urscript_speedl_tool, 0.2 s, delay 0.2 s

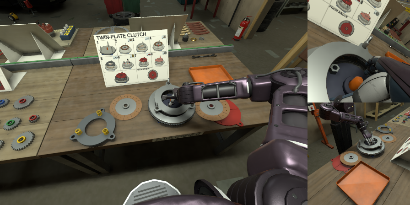R 98 509 402, -13 99 4, 12 -2 99, 81, tips 38 3 104, 15 107 92, 3 96 105, -10 90 103, -32 103 71. Base. Head -13 52. Camera 1429, 0 79 61, 100 0 0

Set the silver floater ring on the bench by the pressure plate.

speedl(in_tool([-0.002, 0.004, 0.003, -0.02, 0.17, 0.00]), a=5)
rq_move(0)
set_thumb([-0.021, -0.003, 0.010])
set_index([0.029, -0.006, 0.010])
set_middle([0.000, 0.000, 0.000])
set_ring([0.000, 0.000, 0.000])
set_little([0.000, 0.000, 0.000])
set_base([0.000, 0.000, 0.00])
set_head([0.00, 0.00])
